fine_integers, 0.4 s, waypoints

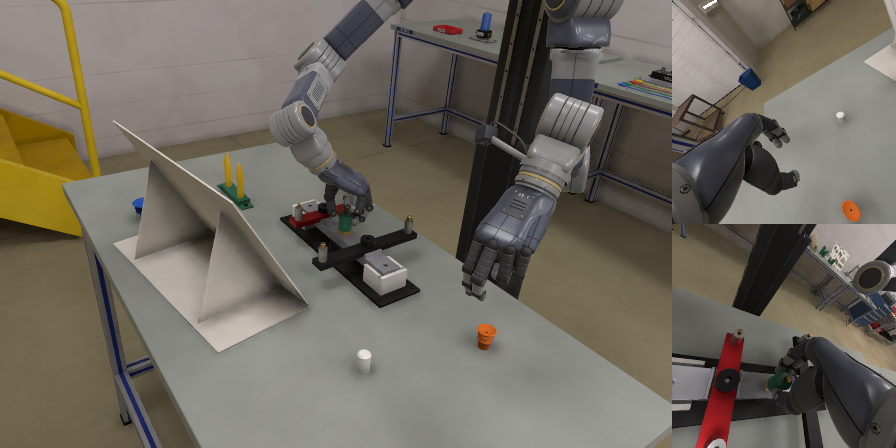R 379 -3 87, 0 -1 -100, -91 42 0, 20, tips 14 27 124, 24 62 125, 6 62 125, -10 41 62, -21 40 56. L 422 398 195, 0 0 -100, -97 -24 0, 44, tips 15 -17 124, 23 -76 126, 6 -76 125, -10 -40 66, -21 -39 59. Base. Camera 962 791 635, -50 -71 -50, -83 55 5
37933,-293,8674,16888,-26457,86,2026,1365,2668,12415,2352,6161,12541,582,6227,12480,-956,4059,6181,-2109,3962,5587,42156,39813,19489,24727,-19343,27,4402,1536,-1722,12447,2341,-7643,12588,580,-7603,12501,-996,-3993,6581,-2114,-3897,5925,0,0,0

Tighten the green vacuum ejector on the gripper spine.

37951,-252,8631,3426,-31188,84,453,1749,4772,11813,2208,5113,12190,587,5279,12131,-953,4105,5754,-2063,4079,5268,42143,39820,19498,24733,-19343,24,4457,1550,-1776,12437,2386,-7683,12586,580,-7683,12499,-1000,-3999,6598,-2110,-3889,5849,-1,-7,-1
